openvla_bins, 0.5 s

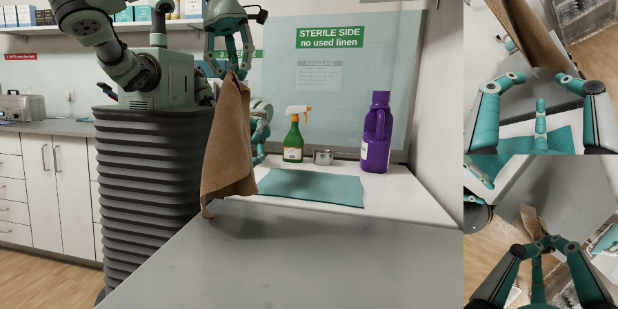R 9 -160 638, 20 98 4, -7 5 -100, 7, tips 0 5 144, 7 9 148, -18 1 143. L 43 -15 825, -19 49 -85, -98 -6 19, 54, tips 0 35 147, 30 -17 147, -30 -17 147. Camera 1142, 2 -98 -21

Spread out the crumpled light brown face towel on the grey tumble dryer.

127 132 130 121 98 126 30 128 128 128 128 128 128 128 128 128 128 128 128 128 128 128 97 128 128 128 128 128 128 128 128 128
